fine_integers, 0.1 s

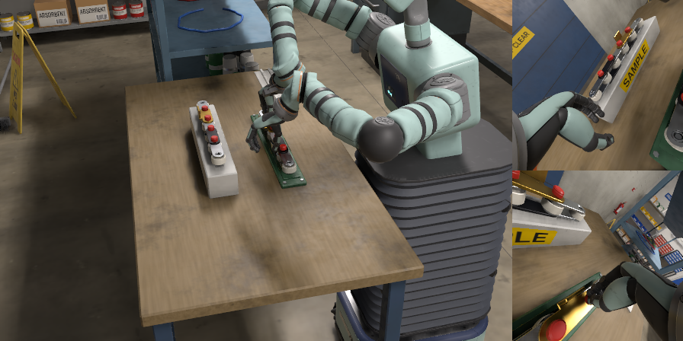R 434 -197 71, 1 1 -100, 35 -94 0, 0, tips 12 35 104, 20 43 106, 4 38 102. L 503 102 132, 0 -1 -100, -94 34 0, 30, tips 13 -18 104, 20 -60 106, 5 -61 105. Base. Camera 771 1465 936, -15 -83 -53, -98 20 -4
43368,-19705,7127,-30889,-5511,-106,0,1174,3482,10412,1961,4345,10586,429,3822,10180,50286,10198,13242,18003,-25720,85,2988,1303,-1815,10446,2037,-6048,10557,499,-6078,10498,0,0,0

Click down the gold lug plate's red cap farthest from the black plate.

43269,-19885,6054,-30945,-5509,28,0,1743,6581,8554,1312,2306,9582,407,2935,9704,50367,10137,13282,18006,-25728,68,2995,1305,-1803,10445,2041,-6055,10555,502,-6026,10502,1,-5,-6
